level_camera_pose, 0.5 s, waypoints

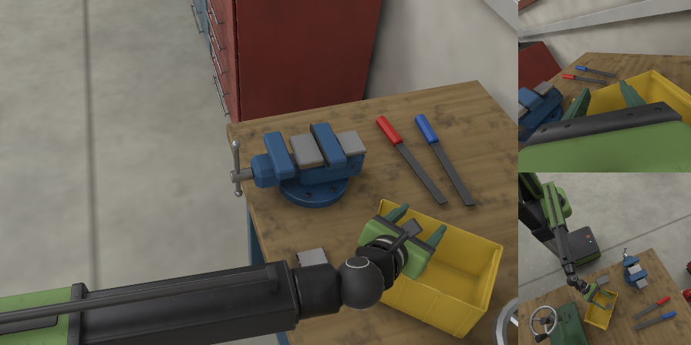R 293 739 527, 60 38 70, 76 0 -65, 65. Camera 1776, 0 75 66, 100 1 0
R573685382560538570576500435065

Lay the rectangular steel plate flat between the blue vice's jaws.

R549684379583538540543500410110
